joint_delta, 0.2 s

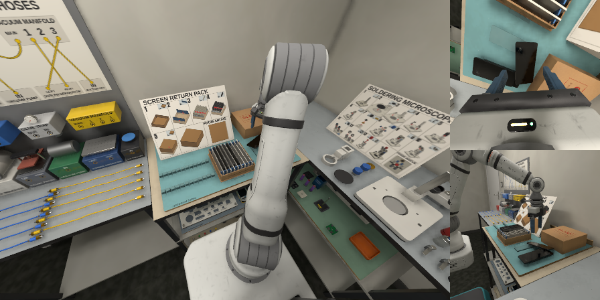R joints 34 22 99 0 59 27, 496 -289 125, 0 0 -100, 87 49 0, 77. Torso joints 380. Base. Head -23 46. Camera -2 119 612, 64 -27 -72, -39 -92 0

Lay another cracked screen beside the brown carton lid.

R506516485500498559500
